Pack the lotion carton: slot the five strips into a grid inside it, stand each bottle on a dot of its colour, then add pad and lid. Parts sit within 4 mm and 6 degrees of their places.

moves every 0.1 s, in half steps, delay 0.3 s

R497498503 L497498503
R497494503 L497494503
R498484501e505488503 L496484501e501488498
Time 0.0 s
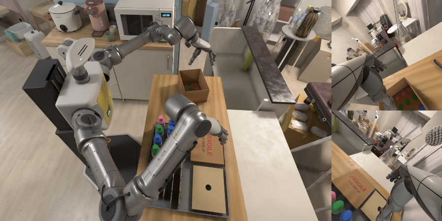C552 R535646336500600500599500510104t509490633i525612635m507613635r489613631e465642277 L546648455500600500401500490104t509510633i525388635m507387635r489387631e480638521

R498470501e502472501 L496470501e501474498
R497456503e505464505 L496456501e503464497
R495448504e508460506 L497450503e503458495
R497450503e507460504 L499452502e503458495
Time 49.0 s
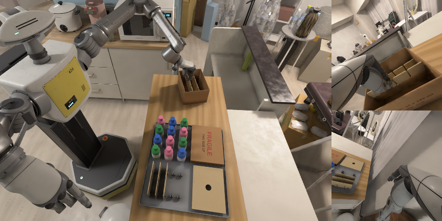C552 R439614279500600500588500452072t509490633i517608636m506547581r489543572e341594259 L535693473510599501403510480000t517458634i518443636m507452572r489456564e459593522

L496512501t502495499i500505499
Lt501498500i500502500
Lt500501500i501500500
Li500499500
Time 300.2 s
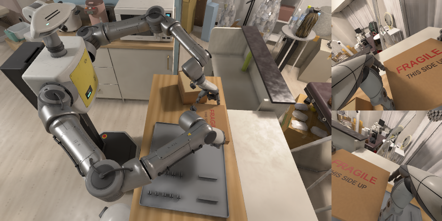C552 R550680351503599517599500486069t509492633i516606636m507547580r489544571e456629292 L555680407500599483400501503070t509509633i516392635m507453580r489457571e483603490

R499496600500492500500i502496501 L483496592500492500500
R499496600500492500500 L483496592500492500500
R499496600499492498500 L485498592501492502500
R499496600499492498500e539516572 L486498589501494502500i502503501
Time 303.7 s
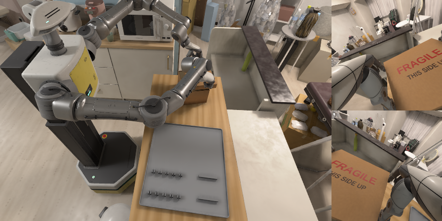C552 R553681443499599517600500509066t509493633i517602637m507547580r489544571e485631355 L545681499504598483402500479066t509507633i517396636m507453580r489457571e450600548

Ri501501500
hold
hold
hold
Ri501500500
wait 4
Ri501500500
hold
hold
Ri501499500
Ri501499501
hold
Ri501499501
hold
Ri501500500
Ri501501500
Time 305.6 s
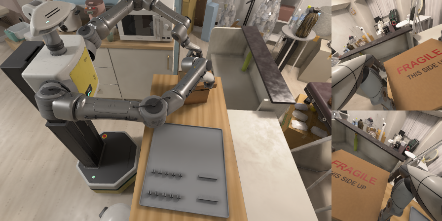C552 R553681443499599517600500509066t509493633i517602637m507547580r489544571e485631355 L545681499504598483402500479066t509507633i517396636m507453580r489457571e450600548

Ri501502499
hold
R494496502i501503499 L496498493
R486494502499500502500 L488498493497502503500
R477494500497500505500 L477500492495502505500
R471492500495500505500i502502500 L471500492493502506500
R469492501495502505500i502501500 L471502492493502506500
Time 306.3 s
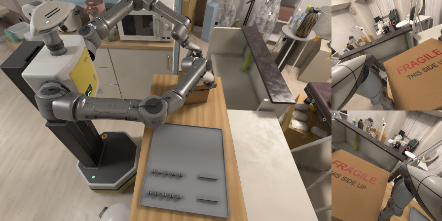C552 R553681443498599517600500509066t509493633i516603636m507547580r489544571e485631355 L545681499503598483402500479066t509507633i516396636m507453580r489457571e450600548

R477500500497502505500 L477508492
R485508500499500502500i501500500 L487512491i503503501
R491510498 L493510490499500502500
R493506496 L492506488
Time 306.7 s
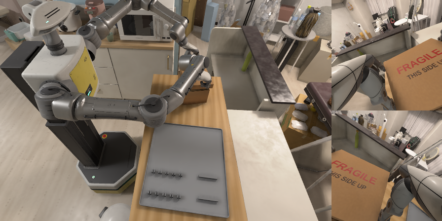C552 R548680443495599514600504508066t509493633i517604636m507547580r489544571e485629355 L539682499499598479402495480066t509507633i516396636m507453580r489457571e447600551

R493504498i501500500 L492502488500502500500
R491504498501500498500 L493500490501502498500
R492506500503500497500i501500500 L493502490503502497500i502503501
R494508500505500496500i501499500 L495502491503502497500
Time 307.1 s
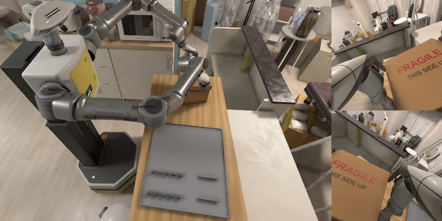C552 R547682442494599513600505508066t509493633i517603636m507547580r489544571e485630354 L538685498498598478402494480066t509507633i517396636m507453580r489457571e447601551

R496510499505500496500 L495502491503502497500
R496510499505500496500i502499501 L495504491503502497500
R496512501i502499501 L496508493503500497500i502502500
R497514503i502498501 L498512492
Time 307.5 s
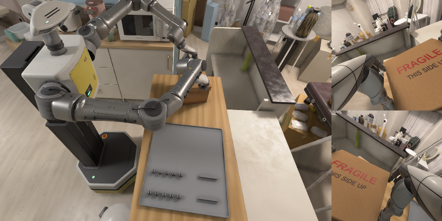C552 R546684441496599515600503508066t509493633i516603636m507547580r489544571e484632352 L538686498501598481402497480066t509507633i517396636m507453580r489457571e448601551

R497516503 L498514492i502501500
R497518503502500499500 L498516492
R496518501i501499500 L498516492499502498500
R496514501 L498512492i501502501
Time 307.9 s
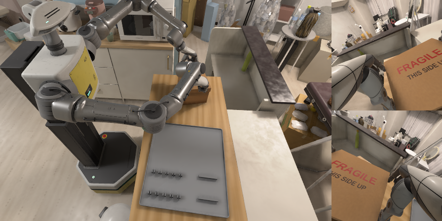C552 R546688442497599516600501508066t509493633i517602637m507547580r489544571e484634351 L538688498502598483402498479066t509507633i517396636m507453580r489457571e448601550

Ri502500500 L496506493i501503501
L496502493
R497498503
hold
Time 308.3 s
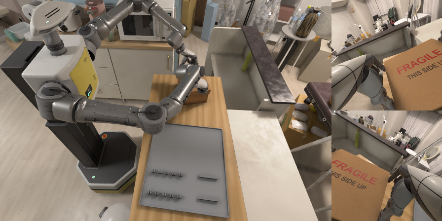C552 R546692442497599517600501508066t509493633i516602636m507547580r489544571e484636351 L538692498503598482402499480066t509507633i517396636m507453580r489457571e449603550

Ri502499501 Li502503501
hold
Ri502498501
Ri502499500
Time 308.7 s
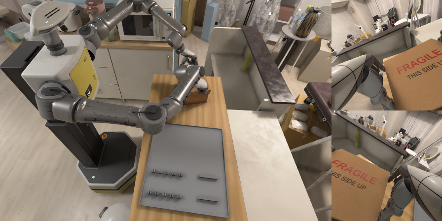C552 R546692442498599517600501508066t509493633i517603636m507547580r489544571e484636351 L538692498503598482402499480066t509507633i516396636m507453580r489457571e449603550

hold
Ri501500500
Li502502500
Li503502500
Ri502500500 Li503501500
R496496495 L496500499
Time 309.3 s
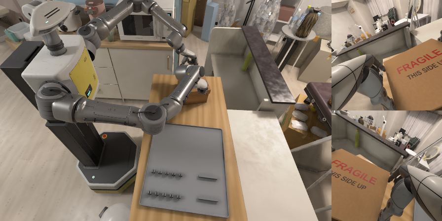C552 R546692442498599517600501508066t509493633i517603636m507547580r489544571e484636351 L538692498503598482402499480066t509507633i516396636m507453580r489457571e449603550

R498496486i502501500 L495500510i502502501
R500482479 L492484517t500501500i502503501
R502456477500500500500t499497500i499505499 L493456519t499503500i499497500
R488432474t499496500i498507498 L480430516i498492498e470470513
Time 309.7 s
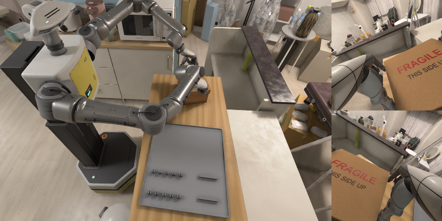C552 R546692441498598517600501508065t509494633i518603636m507547580r489544571e484636351 L538692498503598482402499480066t509506633i518396636m507453580r489457571e449603550

R468416468i498507498e497466468 L461416515t500502500i498491498
R450414464i499505499 L444414514t500501500e443468525
R440424463 L433424513i499497499
R448444469 L440444509
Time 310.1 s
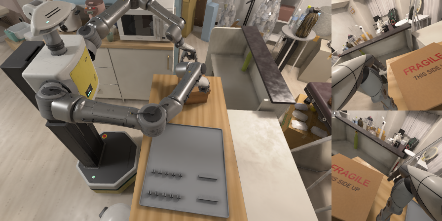C552 R546684437498598517600501508070t509491633i517607636m507547580r489544571e484632346 L536684502503598482402499480070t509509633i518394636m507453580r489457571e444599553

R465460481 L460460507
R482482488 L480480504
R494494493
hold
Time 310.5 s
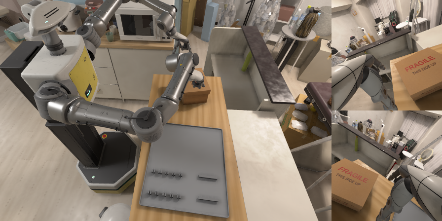C552 R534667429499598518600500508073t509490633i516611635m507547580r489544571e482625336 L523667506504598482402500480074t509510633i516388634m507453580r489457571e429593560

L497498497
hold
hold
hold
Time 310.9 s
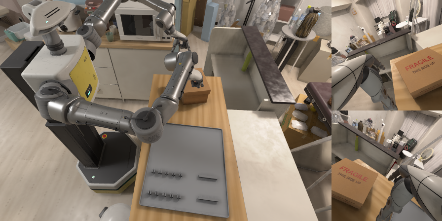C552 R533666429498598517600501508073t509490633i516611635m507547580r489544571e481623334 L521666506503598482402499480074t509510633i516388634m507453580r489457571e427593561

R496498495 L498498494
hold
L496496495
hold
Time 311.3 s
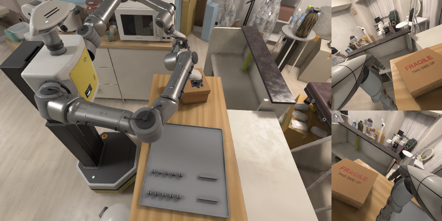C552 R533665429498598517600501508073t509490633i516611635m507547580r489544571e481623334 L521666506503598482402499480074t509510633i516388634m507453580r489457571e427593561

hold
hold
hold
hold
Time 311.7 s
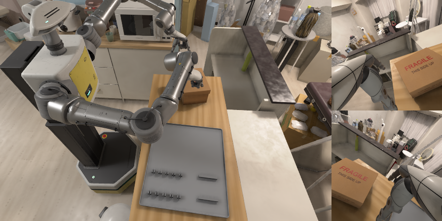C552 R532665428498598517600501508073t509490633i516611635m507547580r489544571e481623334 L521666506502598482402499480074t509510633i516388634m507453580r489457571e427593560

hold
hold
hold
hold
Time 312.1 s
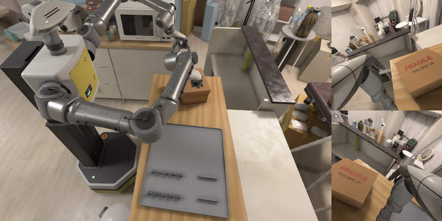C552 R532665428498598517600501508073t509490633i516611635m507547580r489544571e481623334 L521666506502598482402499480074t509510633i516388634m507453580r489457571e427593560

hold
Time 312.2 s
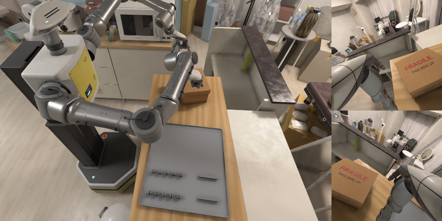C552 R532665428498598517600501508073t509490633i516611635m507547580r489544571e481623334 L521666506502598482402499480074t509510633i516388634m507453580r489457571e427593560

hold
hold
hold
hold
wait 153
done
